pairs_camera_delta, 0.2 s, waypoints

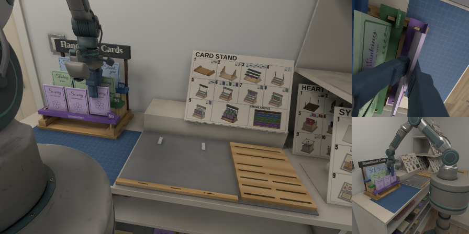R -325 -92 798, -7 89 45, -13 44 -89, 4. Base. Camera 478, 8 -89 -45

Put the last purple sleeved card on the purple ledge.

position x=+0 y=+3 z=+2 grip=-4 | base forward=+0 left=+0 turn_left=+0.0
